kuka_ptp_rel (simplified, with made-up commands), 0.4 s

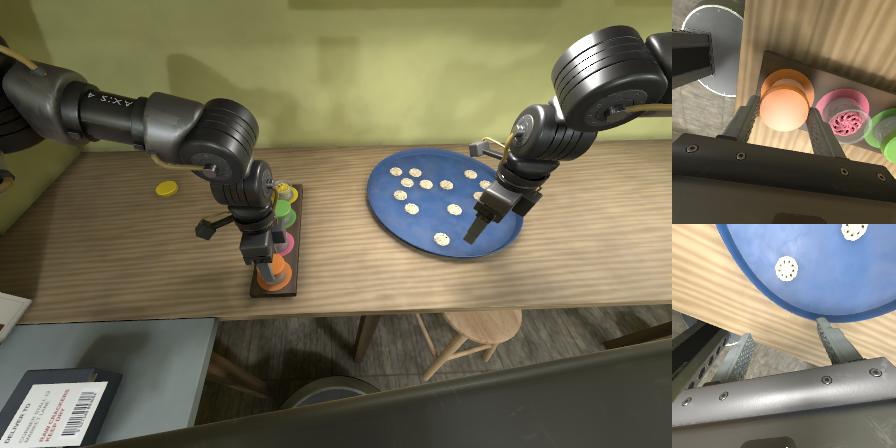R joints 126 55 -121 133 -76 14 -48, 395 -353 137, 0 0 -100, 54 -84 0, 78. L joints 106 12 -109 116 -68 13 100, 413 85 70, -11 0 -99, 99 -6 -11, 58. Torso joints 655. Base. Head -9 52. Camera 126 -12 544, 61 -9 -78, -15 -99 0

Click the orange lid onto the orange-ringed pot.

R: PTP_REL {A1 -0.09, A2 -0.08, A3 -0.02, A4 -0.20, A5 0.02, A6 0.01, A7 -0.12}
L: PTP_REL {A1 0.07, A2 -0.61, A3 -0.28, A4 4.27, A5 -0.37, A6 -7.41, A7 3.99}
L: GRIP(53.0)
